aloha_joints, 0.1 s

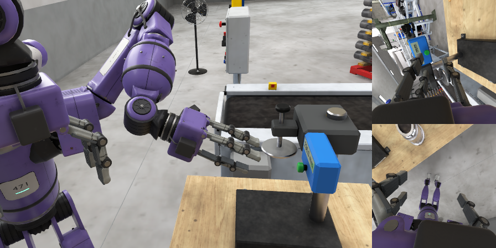R joints 138 43 -60 83 -64 115 -100, 486 49 1344, 0 0 -100, 0 -100 0, 128. L joints 36 135 -9 141 -126 78 -153, 503 428 1240, 65 64 -39, -28 -28 -92, 46. Torso joints 455. Camera 880 29 1621, -73 49 -47, 58 81 -7
[0.637, 2.365, -0.162, 2.457, -2.200, 1.356, -2.676, 0.36, 2.402, 0.754, -1.053, 1.443, -1.117, 2.010, -1.745, 1.00, 0.455]

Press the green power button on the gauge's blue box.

[0.709, 2.340, -0.137, 2.477, -2.104, 1.403, -2.737, 0.59, 2.403, 0.754, -1.052, 1.441, -1.118, 2.010, -1.747, 1.00, 0.455]
